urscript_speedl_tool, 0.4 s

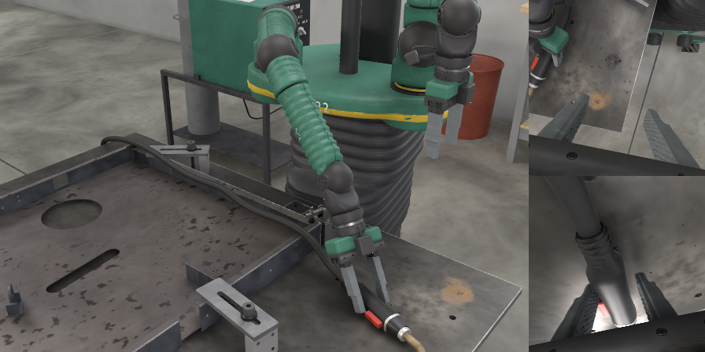R 202 795 954, 26 84 -47, 87 1 49, 50. L 351 515 1104, 0 100 0, 66 0 75, 73. Base. Camera 1567, -1 47 89, 100 2 0

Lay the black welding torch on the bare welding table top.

speedl(in_tool([-0.002, -0.001, -0.012, 0.00, 0.00, 0.00]), a=5) # right
rq_move(88) # right
speedl(in_tool([-0.003, 0.000, 0.001, 0.00, 0.00, 0.00]), a=5) # left
rq_move(87) # left
set_base([0.000, 0.000, 0.000])
